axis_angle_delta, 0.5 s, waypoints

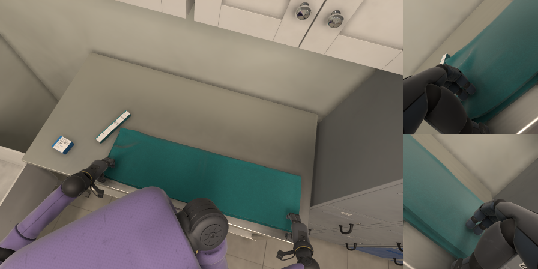R -126 -589 23, 17 -16 -97, 70 -67 23, 53, tips 17 6 105, 26 74 107, 7 74 107. L 424 -33 22, 4 -3 -100, -69 72 -5, 52, tips 17 -7 106, 26 -74 107, 7 -74 107. Camera 20 -188 1034, 34 -26 -91, -48 -87 7

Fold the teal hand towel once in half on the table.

right position: 0.2 -0.2 -0.1; rotation: 0.66 0.75 0.00 7.4; gripper: 5.3; thumb: 0.0 0.0 0.0; index: 0.0 0.0 0.0; middle: 0.0 0.0 0.0
left position: 0.0 0.0 0.0; gripper: 5.2; thumb: 0.0 0.1 0.0; index: 0.0 0.0 0.0; middle: 0.0 0.0 0.0
